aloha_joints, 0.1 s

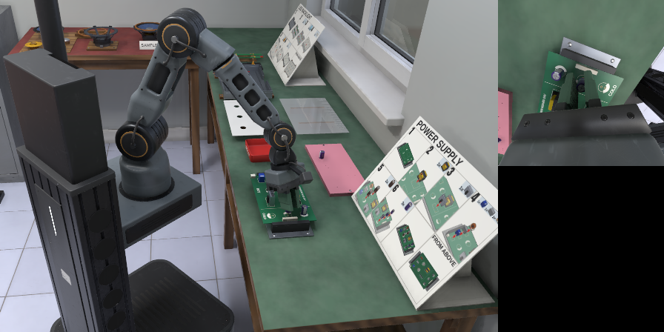R joints 60 16 123 -29 28 64, 234 -385 69, -7 -35 -94, -99 16 1, 14. Torso joints 402. Base. Camera -571 -924 790, 64 55 -53, 67 -74 5
[1.041, 0.286, 2.144, -0.513, 0.492, 1.121, 0.15, 0.402, 0.000, 0.000, 0.000]

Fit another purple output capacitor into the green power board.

[1.042, 0.298, 2.147, -0.514, 0.475, 1.128, 0.00, 0.402, 0.000, 0.000, 0.000]
